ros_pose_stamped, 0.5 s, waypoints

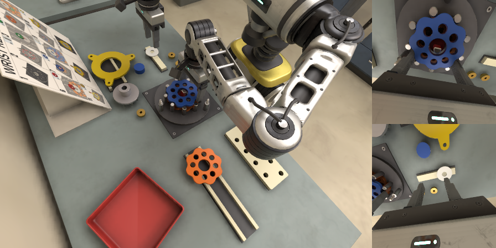R 363 -170 108, 0 0 -100, 12 -99 0, 50. L 314 56 66, 0 0 -100, 12 -99 0, 91. Base. Camera 547 384 566, -27 -37 -89, -89 45 8
right_pose: {position: {x: 0.3628, y: -0.1698, z: 0.1079}, orientation: {x: -0.998, y: -0.061, z: 0.000, w: 0.000}}
right_gripper: {position: 0.0497}
left_pose: {position: {x: 0.3140, y: 0.0564, z: 0.0660}, orientation: {x: -0.998, y: -0.058, z: 0.002, w: 0.000}}
left_gripper: {position: 0.0914}
base: {forward: 0.0000, left: 0.0000, turn_left: 0.000}

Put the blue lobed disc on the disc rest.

right_pose: {position: {x: 0.3628, y: -0.1699, z: 0.1080}, orientation: {x: -0.998, y: -0.060, z: 0.000, w: -0.001}}
left_pose: {position: {x: 0.3170, y: 0.0968, z: 0.1181}, orientation: {x: -0.998, y: -0.058, z: 0.002, w: 0.001}}
left_gripper: {position: 0.0816}
base: {forward: -0.0001, left: 0.0000, turn_left: 0.000}
